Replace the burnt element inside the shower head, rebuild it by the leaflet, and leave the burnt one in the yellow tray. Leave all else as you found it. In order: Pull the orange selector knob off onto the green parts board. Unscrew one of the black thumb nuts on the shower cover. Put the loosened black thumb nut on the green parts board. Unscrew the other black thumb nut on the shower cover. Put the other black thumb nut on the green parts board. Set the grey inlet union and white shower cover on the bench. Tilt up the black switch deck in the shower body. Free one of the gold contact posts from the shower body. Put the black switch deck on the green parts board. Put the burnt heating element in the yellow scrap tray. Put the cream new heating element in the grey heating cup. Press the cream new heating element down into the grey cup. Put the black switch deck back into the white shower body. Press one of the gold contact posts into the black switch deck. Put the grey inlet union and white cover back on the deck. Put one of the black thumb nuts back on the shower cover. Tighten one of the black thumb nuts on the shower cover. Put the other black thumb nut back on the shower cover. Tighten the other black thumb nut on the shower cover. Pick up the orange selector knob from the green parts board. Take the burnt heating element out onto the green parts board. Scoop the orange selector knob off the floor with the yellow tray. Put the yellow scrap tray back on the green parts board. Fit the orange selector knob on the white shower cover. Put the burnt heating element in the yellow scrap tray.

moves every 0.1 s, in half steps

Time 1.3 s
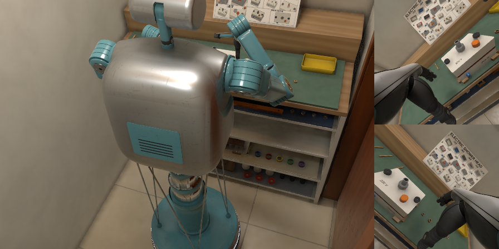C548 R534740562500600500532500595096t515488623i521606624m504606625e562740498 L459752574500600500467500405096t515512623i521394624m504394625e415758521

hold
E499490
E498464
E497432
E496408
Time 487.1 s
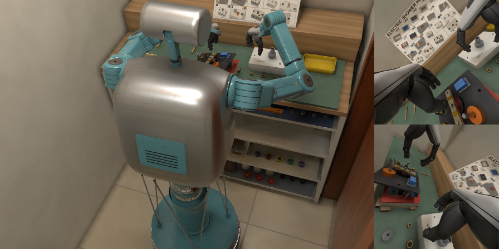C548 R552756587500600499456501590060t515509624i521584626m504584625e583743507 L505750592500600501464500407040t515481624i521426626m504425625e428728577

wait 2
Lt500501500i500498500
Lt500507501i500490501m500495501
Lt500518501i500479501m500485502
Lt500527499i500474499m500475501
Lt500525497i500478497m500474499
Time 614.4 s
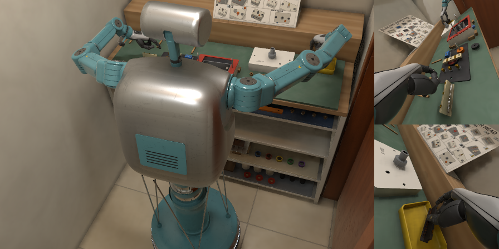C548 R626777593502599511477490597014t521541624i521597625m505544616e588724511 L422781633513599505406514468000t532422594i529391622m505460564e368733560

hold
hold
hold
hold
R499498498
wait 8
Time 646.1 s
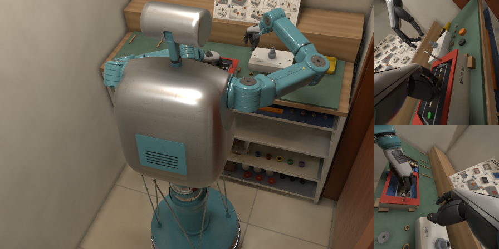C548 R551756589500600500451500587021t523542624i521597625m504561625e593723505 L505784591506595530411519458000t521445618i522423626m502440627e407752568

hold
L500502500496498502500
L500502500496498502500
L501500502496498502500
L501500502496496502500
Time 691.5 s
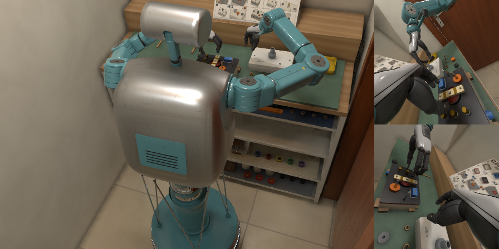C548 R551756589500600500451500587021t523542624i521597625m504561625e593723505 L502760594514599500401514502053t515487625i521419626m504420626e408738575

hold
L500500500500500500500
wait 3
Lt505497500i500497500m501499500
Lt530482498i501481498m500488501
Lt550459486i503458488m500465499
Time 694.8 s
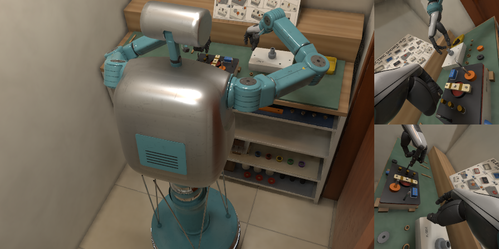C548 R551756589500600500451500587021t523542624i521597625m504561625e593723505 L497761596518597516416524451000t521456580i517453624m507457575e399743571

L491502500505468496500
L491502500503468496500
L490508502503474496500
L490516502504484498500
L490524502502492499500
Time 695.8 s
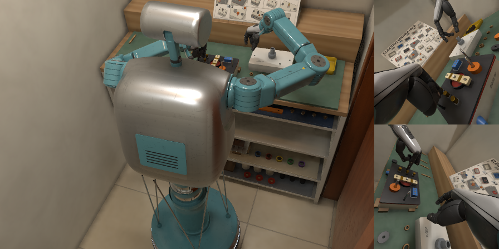C548 R551756589500600500451500587021t523542624i521597625m504561625e593723505 L493769597517596523430528434000t521456580i517453624m507457575e397750567

hold
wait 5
L500502500
hold
L499504498
hold
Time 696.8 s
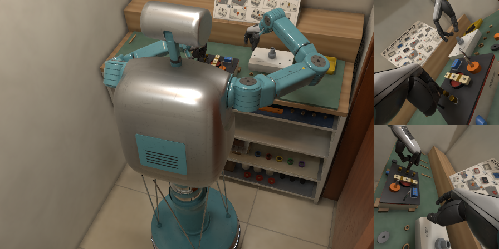C548 R551756589500600500451500587021t523542624i521597625m504561625e593723505 L493769597517596523430528434000t521456580i517453624m507457575e397751567

L499504498
L499504498
L499506498
L500504500e496496502
L499504503
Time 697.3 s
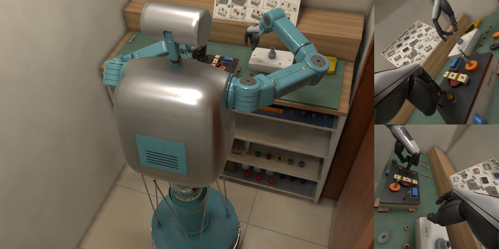C548 R551756589500600500451500587021t523542624i521597625m504561625e593723505 L493770597517596523430528434000t521456580i517453624m507457575e397751566

L499504503
L499506498
L499508498i500499500
L499510498
L500512500
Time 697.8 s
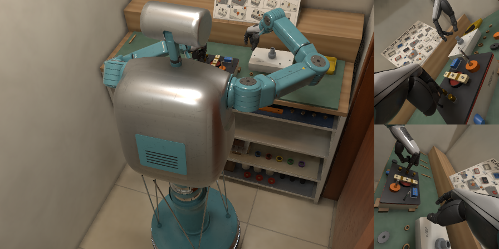C548 R551756589500600500451500587021t523542624i521597625m504561625e593723505 L493770597517596524430529435000t521456580i517452624m507457575e396751566

L500514500i500498501
L500516500i499497501
Li500498501
Li499500500
Li500499500
Li500499500
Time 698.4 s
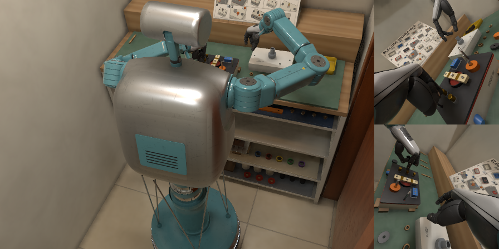C548 R551756589500600500451500587021t523542624i521597625m504561625e593723505 L493770597518596524430529435000t521456580i517453624m507457575e396751566

Li500499500
Li500499500
Li500499500
hold
L499508498
L499502498
L498496496
L498492492
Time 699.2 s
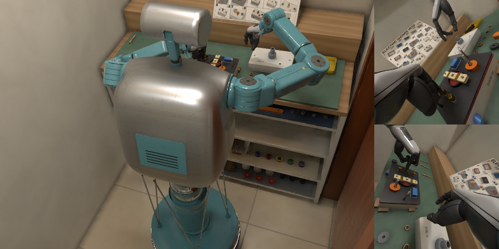C548 R551756589500600500451500587021t523542624i521597625m504561625e593723505 L492770596517596523430528434000t521456580i518455624m507457575e396751567

L497494484
L494498478498500501500i500499500
L493502475
L492500477
L492500477i500499500
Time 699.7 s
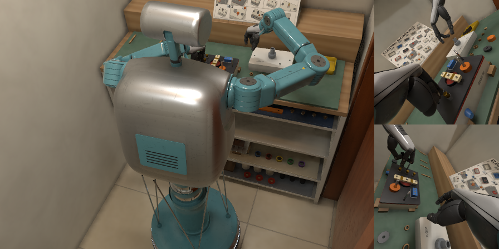C548 R551756589500600500451500587021t523542624i521597625m504561625e593723505 L491769591516596522430527434000t521456580i518455623m507457575e395751566

L493502481499500503500i499497501
L494508487
L497510495i500498501
L500508500i500498501
L500506500
Li499498501
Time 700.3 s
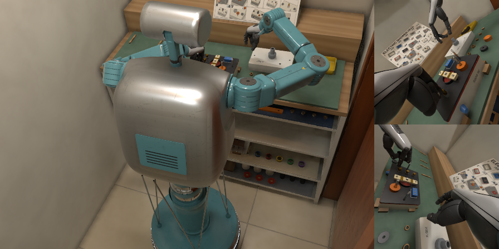C548 R551756589500600500451500587021t523542624i521597625m504561625e593723505 L490770589516596522430527434000t521456580i518453624m507457575e395752565

hold
Li499498501
hold
L501508502
L499510503i499497501
L499512503500500500500
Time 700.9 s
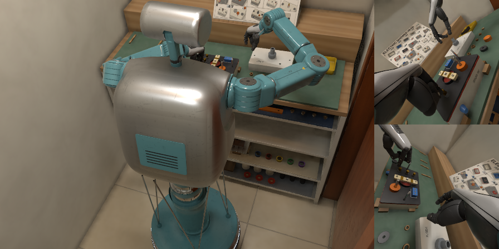C548 R551756589500600500451500587021t523542624i521597625m504561625e593723505 L490770589516596522430527434000t521456580i517454624m507457575e395752565

L499514503
L499516503i499496501
L499518503498500501500
L499520503
hold
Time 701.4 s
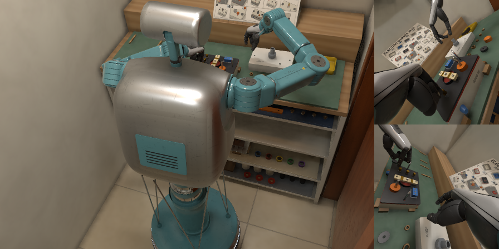C548 R551756589500600500451500587021t523542624i521597625m504561625e593723505 L490770589517596523430528435000t521456580i518454624m507457575e394753564

Li499495502
Li499494502
hold
L501502502500500500500i499494502
hold
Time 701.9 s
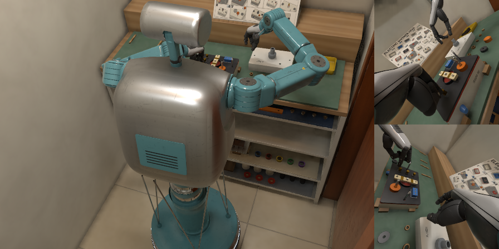C548 R551756589500600500451500587021t523542624i521597625m504561625e593723505 L490770589518596523430529435000t521456580i517450625m507457575e394753564

Li499494502
Li500501500
hold
hold
L500496500
L500490500i500502500
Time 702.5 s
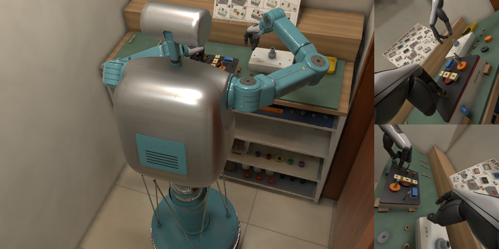C548 R551756589500600500451500587021t523542624i521597625m504561625e593723505 L490770589518596523430529435000t521456580i517450625m507457575e394753564

L503484505i500503499
L505484511
L509490520
L510496526i500499500
L509500529
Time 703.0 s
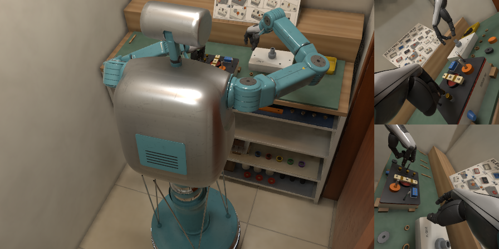C548 R551756589500600500451500587021t523542624i521597625m504561625e593723505 L492767592517596523430528435000t521456580i517454624m507457575e396751566

L509500529
L508502527i500498501
L509502524498500501500i500498501
L509502524
L510500526
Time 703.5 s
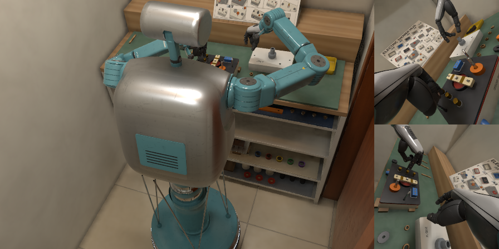C548 R551756589500600500451500587021t523542624i521597625m504561625e593723505 L494768599517596522430528434000t521456580i518453624m507457575e398750568

L510502526
L511504524
L507510514
L504512503
L499510498
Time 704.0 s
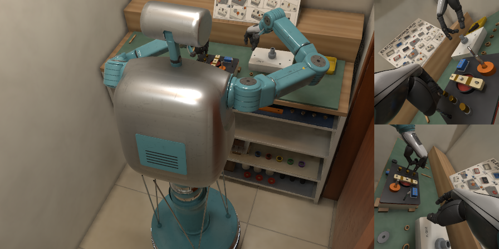C548 R551756589500600500451500587021t523542624i521597625m504561625e593723505 L496769604517596522430528434000t521456580i518453624m507457575e400750568

hold
L500502500501500502500
hold
hold
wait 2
L500502500
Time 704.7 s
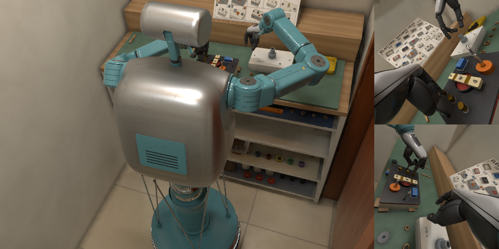C548 R551756589500600500451500587021t523542624i521597625m504561625e593723505 L496770604516596523430527435000t521456580i518453624m507457575e400750568

L500506500
L499506503
L499506503
L501508502i499499500
L500510500
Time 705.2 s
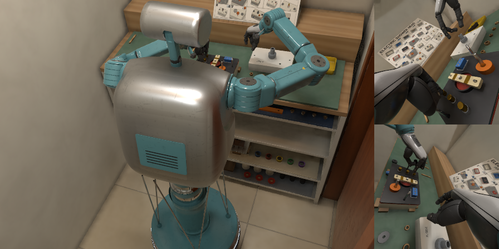C548 R551756589500600500451500587021t523542624i521597625m504561625e593723505 L496770604517596523430528435000t521456580i518453624m507457575e400750568

L498512501
L498512501
L498514501i499497501
L501516502
hold
L500502500500500500500i499496501
hold
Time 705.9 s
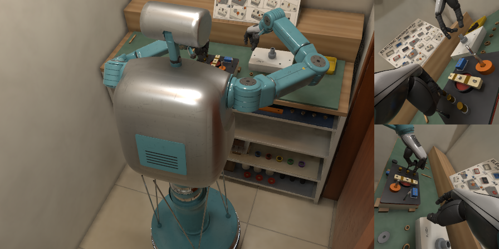C548 R551756589500600500451500587021t523542624i521597625m504561625e593723505 L496770604517596523430528435000t521456580i517453624m507457575e400751568

L501502502
Li499496501
Li499495501
hold
L500498500
L500490500i499494502
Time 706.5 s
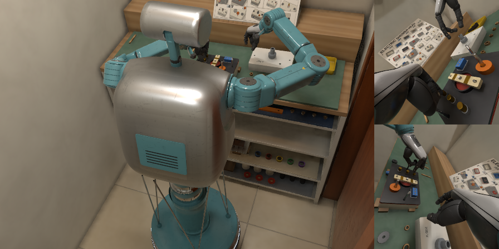C548 R551756589500600500451500587021t523542624i521597625m504561625e593723505 L496770604517596523430528435000t521456580i517453624m507457575e400751568

L504484500i499495502
L510482498i500498501
L517484494i500502499
L524486491498500501500
L528490489
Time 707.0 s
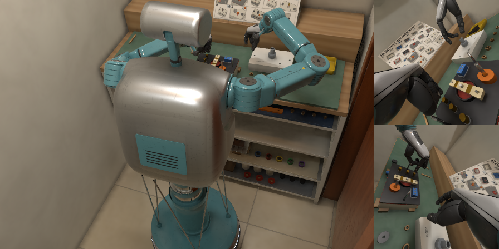C548 R551756589500600500451500587021t523542624i521597625m504561625e593723505 L500766602517596523430528435000t521456580i518454624m507457575e404749569

L527492492
L527496492i500498501
L529498491
L529502491
L529502491
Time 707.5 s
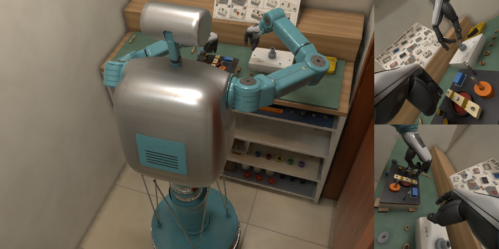C548 R551756589500600500451500587021t523542624i521597625m504561625e593723505 L507766600517596522430528435000t521456580i518452624m507457575e412750570

L529502491
L528502489
L527504487
L526506490
L525508493
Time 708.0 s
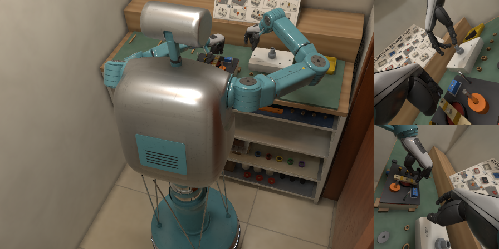C548 R551756589500600500451500587021t523542624i521597625m504561625e593723505 L514766598517596522430528434000t521456580i518452625m507457575e419751569

L527508492
L527510492
L528508489e524496500
L522510490
L511510495
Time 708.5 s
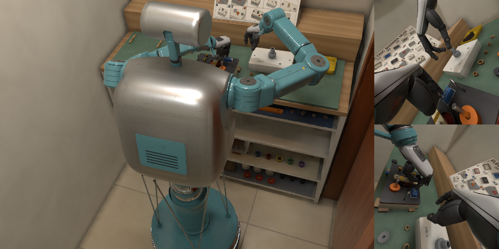C548 R551756589500600500451500587021t523542624i521597625m504561625e593723505 L521769595517596522430528435000t521456580i518452625m507457575e425751569

L501512497
hold
hold
hold
L498502501
hold
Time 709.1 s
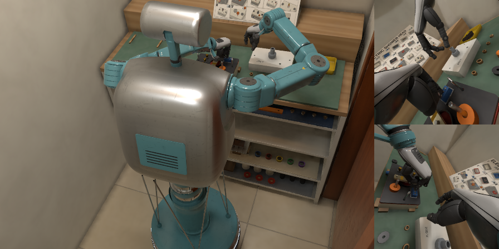C548 R551756589500600500451500587021t523542624i521597625m504561625e593723505 L521770595517596522430528435000t521456580i518452625m507457575e425751568

L500504500
L502504499
L502506499
L500506500
L500508500
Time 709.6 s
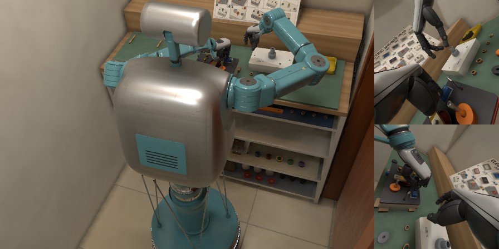C548 R551756589500600500451500587021t523542624i521597625m504561625e593723505 L521771595517596523430528435000t521456580i518452625m507457575e424752568

hold
L498512501i499500500
L498514501
L498516501
L498518501
Li500499500
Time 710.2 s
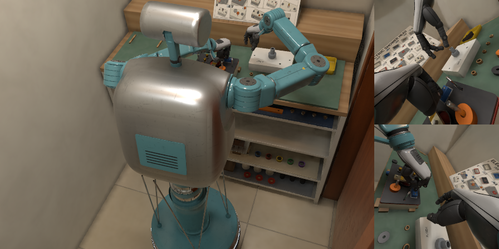C548 R551756589500600500451500587021t523542624i521597625m504561625e593723505 L521771595518596523430529435000t521456580i517452624m507457575e424752568

L501502502500500500500
hold
Li499498501
hold
hold
Li499497501
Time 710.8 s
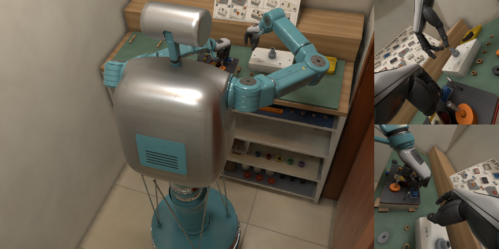C548 R551756589500600500451500587021t523542624i521597625m504561625e593723505 L521771595518596523430529435000t521456580i517453624m507457575e424752568

Rt493486500i500472500m500508500 L500498500
R506502504500504500500t492477500i500477500m500514500 L499484503
R512502507500508500500t493473500i500488500m500518500 L497468504
R516502510500512500500t496475500i500508499m500519500 L486458504498502501500i500501500
R518502509500514500500i500511500 L471456505495504504500
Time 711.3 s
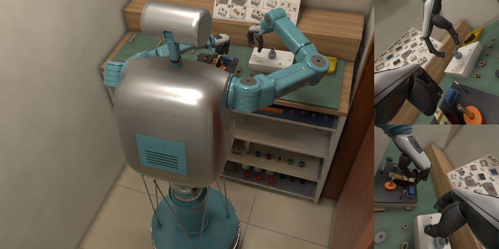C548 R554756591500600500457500590053t515513625i521582625m504581625e593723505 L519765596518596522429528435000t521456580i517451625m507457575e424750569

R519504511500516500500 L455462512494504507500
R521504512500518500500 L445470515493506508500
R523504511500518500500 L440474517491506509500
R522504509500516500500 L438474518491506509500
R522506509500516500500 L438478514492506506500e448476511
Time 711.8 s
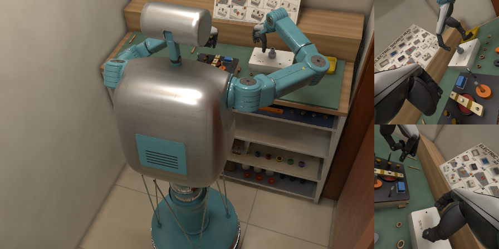C548 R559757593500600499471500596063t515508625i521586625m504586625e593723505 L504757599512598515424519438000t521456580i517452625m507457575e414744573

R523506511500516500500 L434484511492506506500
R523504511500516500500 L431488508494508505500
R523504511502516499500 L427494505494508505500
R520504510501516497500 L427496504494506505500
R520506510499518498500 L427496504494506505500
